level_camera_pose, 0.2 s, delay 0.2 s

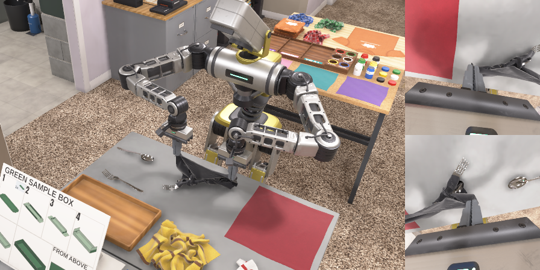R -50 1008 1251, 0 100 0, -86 0 52, 2. L 157 1009 1125, 0 100 1, -86 0 52, 2. Base. Camera 1952, 3 59 80, 100 -5 0
R488752563500600500414500552002 L539752531500600501414500552002 B500500500

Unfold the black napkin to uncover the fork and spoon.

R489748563500600500414500552000 L541748531500600501414500552004
